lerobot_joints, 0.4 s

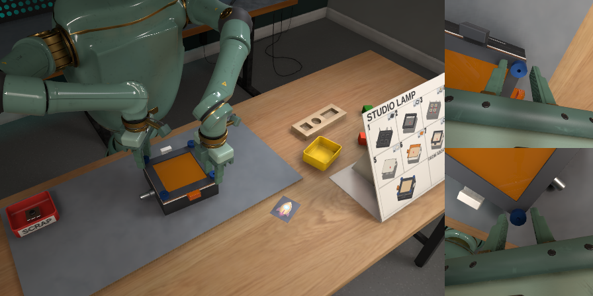R joints 124 40 -119 128 -108 82 -159, 395 -160 88, 0 0 -100, 61 -79 0, 37. L joints 115 -8 -121 57 146 -84 167, 563 -50 88, -1 -1 -100, 100 -7 0, 37. Torso joints 255. Base. Camera 1107 -466 828, -56 46 -69, 64 77 -1
{"right_j1.pos": 123.6, "right_j2.pos": 40.2, "right_j3.pos": -118.5, "right_j4.pos": 128.0, "right_j5.pos": -107.8, "right_j6.pos": 81.9, "right_j7.pos": -158.7, "right_grip.pos": 34, "left_j1.pos": 115.4, "left_j2.pos": -8.3, "left_j3.pos": -121.0, "left_j4.pos": 57.2, "left_j5.pos": 146.1, "left_j6.pos": -84.3, "left_j7.pos": 166.5, "left_grip.pos": 34, "t1.pos": 255.2, "forward.pos": 0.0, "left.pos": 0.0, "turn_left.pos": 0.0}

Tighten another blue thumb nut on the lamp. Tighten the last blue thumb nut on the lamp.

{"right_j1.pos": 121.8, "right_j2.pos": 40.8, "right_j3.pos": -116.8, "right_j4.pos": 127.8, "right_j5.pos": -109.1, "right_j6.pos": 83.6, "right_j7.pos": -139.1, "right_grip.pos": 0, "left_j1.pos": 113.6, "left_j2.pos": -7.4, "left_j3.pos": -117.8, "left_j4.pos": 57.1, "left_j5.pos": 143.2, "left_j6.pos": -86.1, "left_j7.pos": 147.7, "left_grip.pos": 0, "t1.pos": 255.6, "forward.pos": 0.0, "left.pos": 0.0, "turn_left.pos": 0.0}
